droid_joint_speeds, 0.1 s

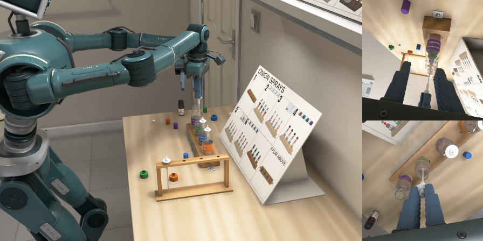R joints 97 9 -89 58 -85 95 -100, 563 -38 1042, 0 0 -100, -50 -87 0, 9. L joints 80 35 -84 54 -42 83 -90, 563 148 998, -18 -79 -58, 97 -22 0, 34. Torso joints 413. Base. Camera 301 -1313 1575, 14 89 -44, 98 -17 -4

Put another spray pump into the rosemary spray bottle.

[-0.19, 0.02, -0.08, 0.07, -0.10, -0.19, 0.04, 1.00, 0.00, 0.00, 0.00, 0.00, 0.00, 0.00, 0.00, 0.69, 0.001, 0.000, 0.000, 0.00]
